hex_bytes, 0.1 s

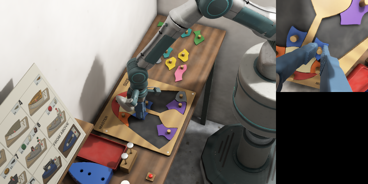R -50 1304 929, 0 100 -8, -21 -7 -98, 13. Camera 1336, -4 78 63, 100 5 0

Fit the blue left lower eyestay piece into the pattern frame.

802802809802808801E76
